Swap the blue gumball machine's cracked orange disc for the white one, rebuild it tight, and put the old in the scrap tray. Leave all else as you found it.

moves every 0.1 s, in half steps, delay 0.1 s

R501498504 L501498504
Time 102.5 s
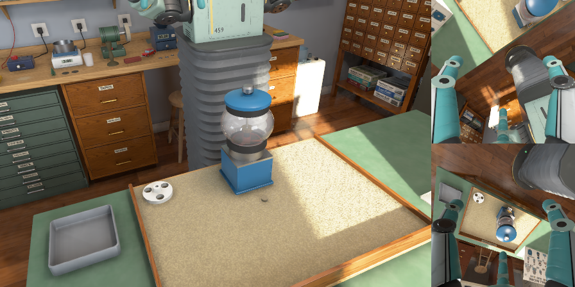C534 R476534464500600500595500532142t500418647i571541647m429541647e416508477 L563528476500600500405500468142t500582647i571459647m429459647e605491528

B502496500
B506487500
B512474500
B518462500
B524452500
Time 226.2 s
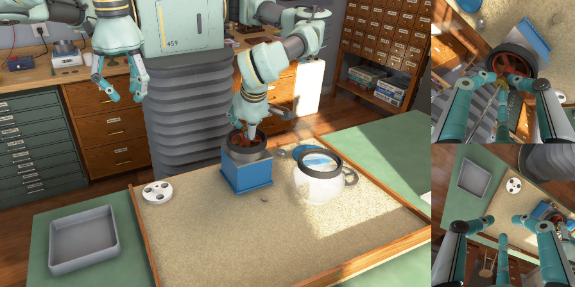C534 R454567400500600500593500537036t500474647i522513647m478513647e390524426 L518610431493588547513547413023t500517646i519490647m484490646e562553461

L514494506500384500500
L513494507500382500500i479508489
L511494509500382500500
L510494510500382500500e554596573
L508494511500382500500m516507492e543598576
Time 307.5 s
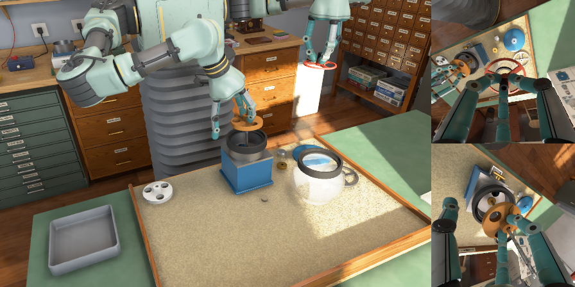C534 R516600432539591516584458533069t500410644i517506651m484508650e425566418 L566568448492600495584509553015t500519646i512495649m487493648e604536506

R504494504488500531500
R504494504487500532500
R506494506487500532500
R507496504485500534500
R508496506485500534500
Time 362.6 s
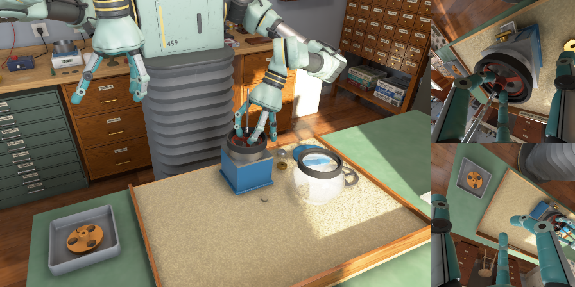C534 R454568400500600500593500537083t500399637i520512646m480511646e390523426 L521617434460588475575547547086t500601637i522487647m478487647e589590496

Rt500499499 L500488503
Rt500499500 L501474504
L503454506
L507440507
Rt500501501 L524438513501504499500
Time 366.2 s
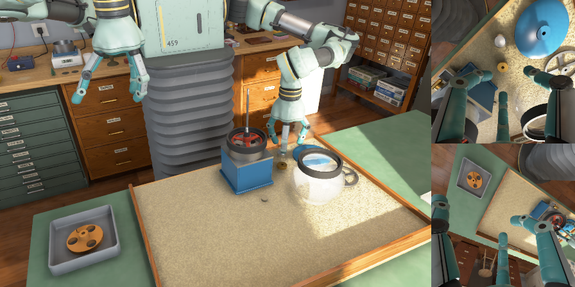C534 R454568400500600500593500537082t500400637i520512646m480511646e390523426 L548631443500600500597500525055t500547647i526485647m474485647e595574495

L492574497500476500500t500487500
Rt500499500 L493580498500478500500t500497499i499501499m501501499
L494576500t500492497i488507495m512507495
L499558501t500495500i501500500m499500500
L500540500t500491499i493504498m507504498
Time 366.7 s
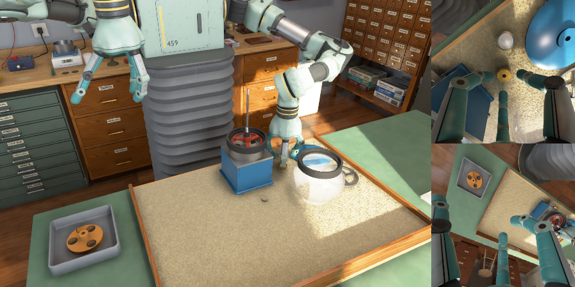C534 R454568400500600500593500537083t500398636i520512646m480511646e390523426 L547645442500600500593500537038t500533646i521488645m479488644e593583496

Rt500501500 L501526501t500485496i487508494m513508494
L501518501t500500501i504497501m496497501
L500512503t500505502i509495503
Rt500499499 Lt500507502i512493504m487492504
Rt500499500 Li506497502m494497502
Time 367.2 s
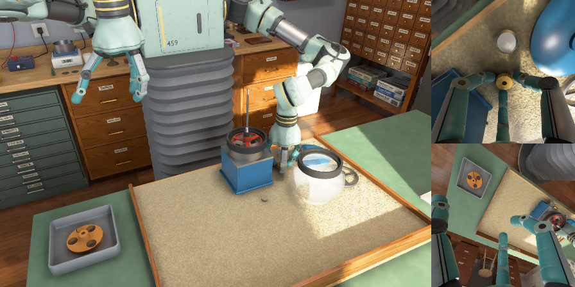C534 R454568400500600500593500537082t500399637i520512646m480511646e390523426 L547650442500600500593500537039t500528646i523487646m477487645e591587497

Lm498499501
hold
Rt500501501 Li503498501
Lt500497501i498501501m502502501
L500500503500498500500t500489500i491505500m509506500
Rt500501500 Lt500488500i490505500m510506500
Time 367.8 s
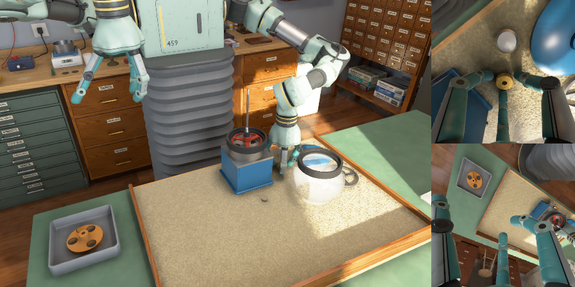C534 R454568400500600500593500537083t500399637i520512646m480511646e390523426 L547650442500600500593500537042t500530647i525486647m475485647e591587497

L503502503t500486500i489506500m511507500
Rt500500499 Lt500497498i495502498m504502498
Rt500498499 Lt500493496i489506495m509505495
Rt500499499 L503502503t500488493i483510490m516509490
Rt500499500 L501490501t500487494i482511490m516510491
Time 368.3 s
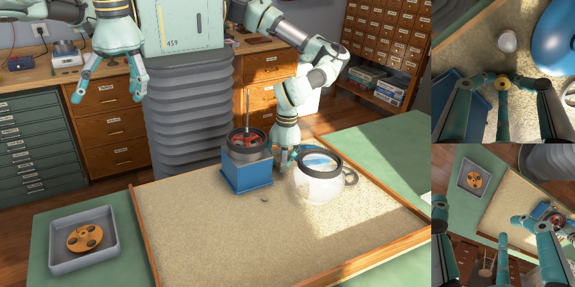C534 R454568400500600500593500537083t500398636i520512646m480511646e390523426 L547650442499600500593500538024t500519646i518489647m483490646e591587497

L501478501m516509491
L500458503m515508492
Rt500502501 L499442504500502500500
L499440504
Rt500501500 L499448501
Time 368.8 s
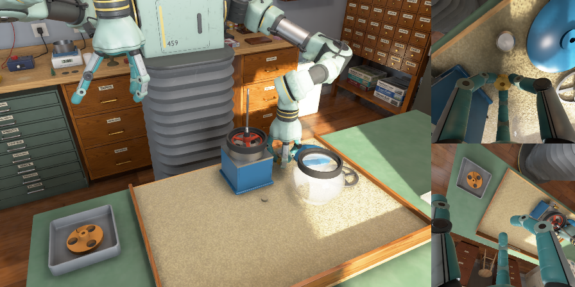C534 R454568400500600500593500537082t500399637i520512646m480511646e390523426 L547644442500600500593500538023t500519646i518490646m484491646e592584496

Rt500498499 L499464501500500500500
hold
hold
Rt500502501
Rt500502501
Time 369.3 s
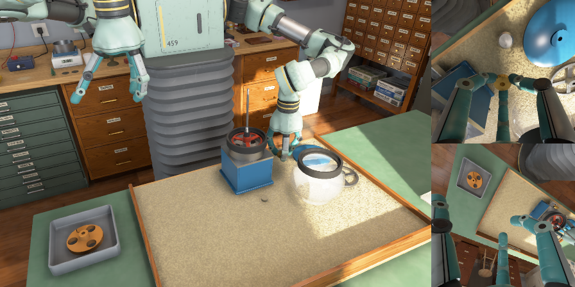C534 R454568400500600500593500537083t500398636i520512646m480511646e390523426 L547639442500600500593500537023t500519646i518490646m484491646e593581495

Rt500501500
Rt500499499 L500496503
Rt500498499 L501484501
L501466501500498500500
L500438500500496500500
Rt500501501 L497412500500494500500
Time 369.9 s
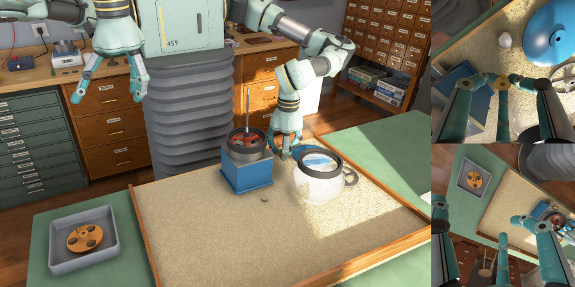C534 R454568400500600500593500537083t500398636i520512646m480511646e390523426 L547638442500600500593500538023t500519646i518490646m484491646e594580495

L497384500500494500500
L496366501500494500500i483511490m515507492
Rt500501500 L496356501500492500500
L496352501500492500500
L499354501500492500500
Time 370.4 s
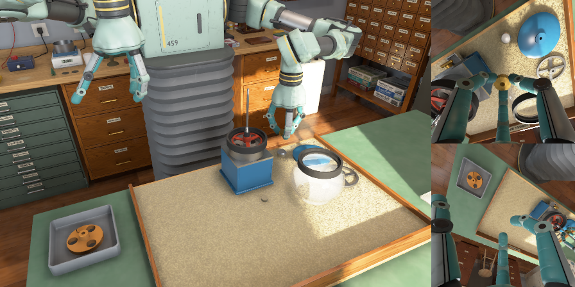C534 R454568400500600500593500537083t500399637i520512646m480511646e390523426 L547617442500600500591500541023t500519646i518490646m484491645e595568492

Rt500499499 L500356503500492500500
L497356503500490500500
Rt500499500 L489358500500488500500
L470364495500486500500
L451378489500484500500
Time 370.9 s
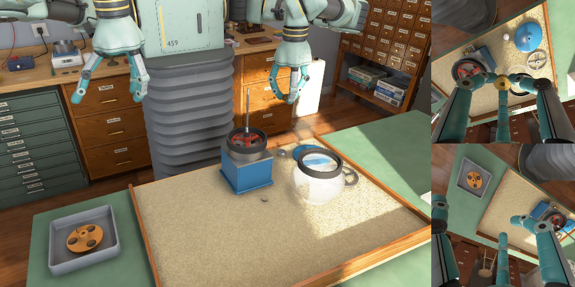C534 R454568400500600500593500537083t500398636i520512646m480511646e390523426 L547589442500600499588501547023t500519646i518490646m484491645e595550489

Rt500501501 L428402480500480500500e444424445
L409430472500476500500e430442434
L394460466500474500500
Rt500501500 L387484464500476500500
L400504469500480500500
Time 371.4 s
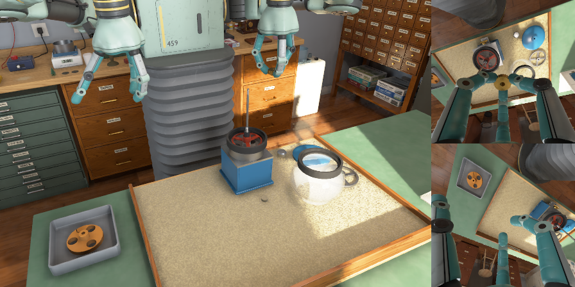C534 R454568400500600500593500537083t500399637i520512646m480511646e390523426 L533572437500600500581500558023t500519646i518490646m484491645e585536479

L423518478500484500500
Rt500498499 L454524487
L477522494
L492520500
Rt500501500 L499516501
